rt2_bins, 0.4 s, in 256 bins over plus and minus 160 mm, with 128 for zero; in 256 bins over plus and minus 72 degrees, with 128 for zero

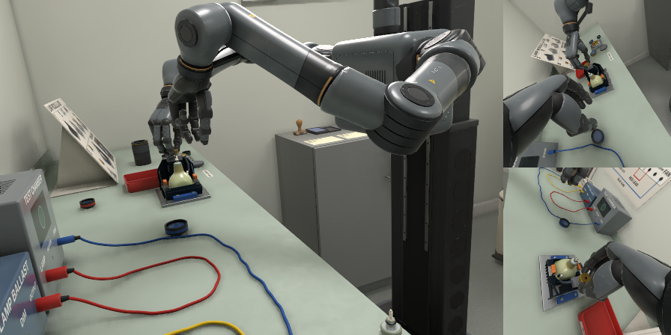R 583 -223 119, -1 -1 -100, 74 67 -1, 16, tips 17 31 123, 25 64 124, 6 62 123, -13 42 57. L 582 38 188, 0 0 -100, -17 99 0, 30, tips 17 -24 123, 26 -70 125, 6 -71 125, -13 -40 67. Base. Camera 794 788 322, -38 -89 -26, -90 42 -10

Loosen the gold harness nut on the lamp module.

0 128 128 128 128 127 203 252 128 128 128 128 128 128 128 128 128 128 128 128 128 128 127 128 128 128 173 128 128 128 128 128 128 128 128 128 128 128 128 128 128 128
